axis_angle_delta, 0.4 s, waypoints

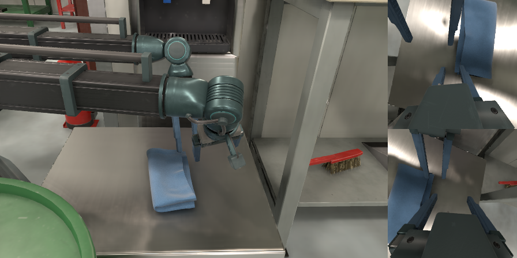R 532 -618 488, 42 36 -84, 81 -56 16, 76. L 532 -532 465, -17 -32 -93, -89 46 0, 35. Camera 56 -971 909, 64 57 -52, 68 -74 3

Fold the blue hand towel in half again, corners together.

left position: 0.0 0.1 0.4; rotation: -0.96 0.23 0.17 3.0
